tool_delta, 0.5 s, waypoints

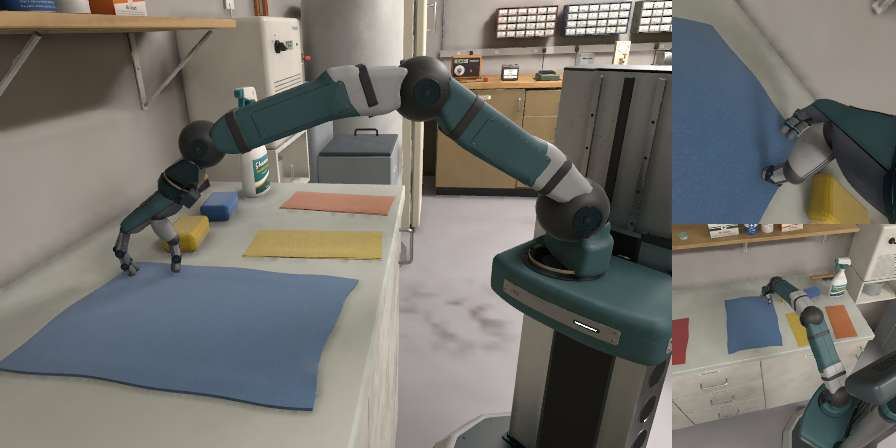R -333 365 732, 0 100 0, -100 0 -3, 58, tips 15 10 124, 21 83 125, 4 83 125. Camera 1262, -2 38 93, 100 4 0

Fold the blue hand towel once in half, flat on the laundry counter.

R500500503501500500490t500505500i500495501m500495500
